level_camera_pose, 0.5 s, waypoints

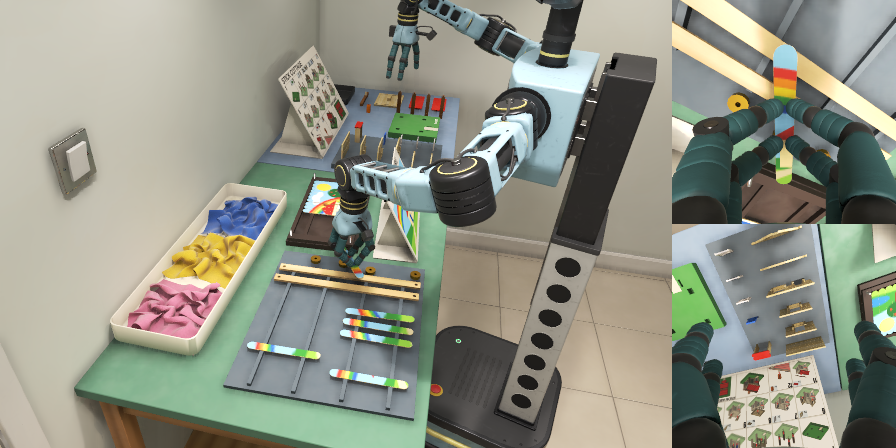R 217 477 1572, 0 100 0, -48 0 -88, 112, tips 19 -66 131, 19 66 131, -19 66 131, -19 -66 131. L 52 724 945, 0 100 0, -93 0 -36, 1, tips 19 9 129, 19 -8 129, -19 -8 129, -19 9 130. Base. Camera 798, 1 56 83, 100 -2 0
R554619643500600500452500412112t500500500i500500500m500500500r500500500 L513681486500600500407500464001t500500500i500500500m500500500r500500500 B500500500

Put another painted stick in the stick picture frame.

L503680511500600501411500546000t500488494i500520488m500520488r500479488
